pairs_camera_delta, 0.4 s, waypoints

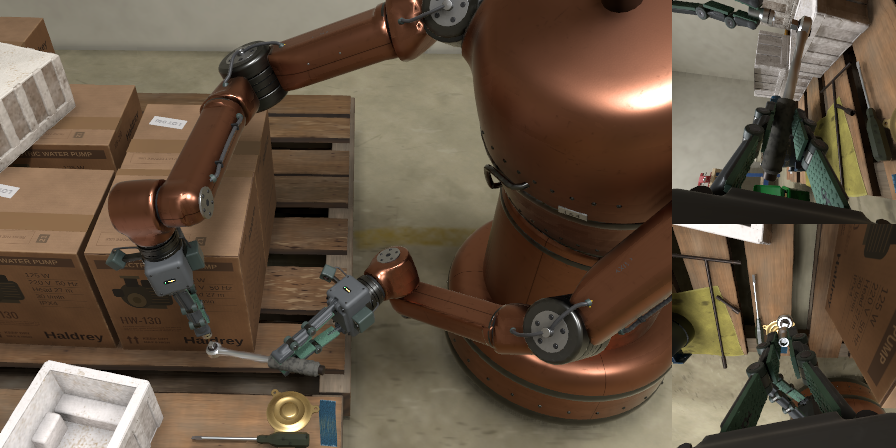R -235 167 1119, 18 72 67, -23 -63 74, 13. L -86 235 1139, -75 55 -37, 17 70 69, 25. Camera 1172, -1 -71 -71

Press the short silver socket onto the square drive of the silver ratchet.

R: position x=+3 y=+14 z=+14 rotation rx=+0.1 ry=+1.6 rz=+1.8 grip=-12 | L: position x=+0 y=-1 z=+0 rotation rx=-0.1 ry=-0.1 rz=+0.2 grip=-25
